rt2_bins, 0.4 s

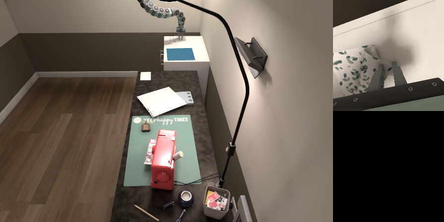R 576 110 16, 0 0 -100, 100 -9 0, 22. Base. Camera 386 -2606 1148, 0 76 -65, 100 -1 0

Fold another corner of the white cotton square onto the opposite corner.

0 128 128 127 128 128 128 205 128 128 128
